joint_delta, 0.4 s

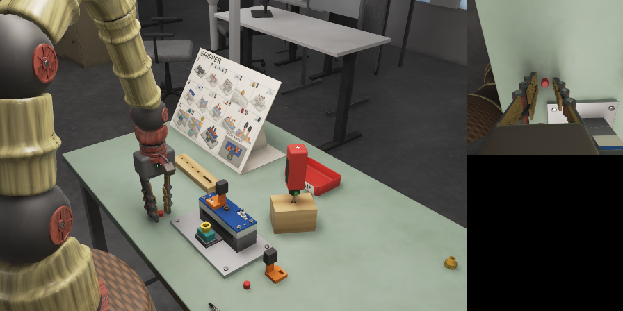R joints -32 13 37 108 0 22 -50, 412 238 21, 0 -1 -100, 99 -13 0, 30. Torso joints 255. Camera -100 -562 735, 60 61 -51, 71 -70 0

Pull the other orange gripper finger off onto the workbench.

R519438463525501573480512
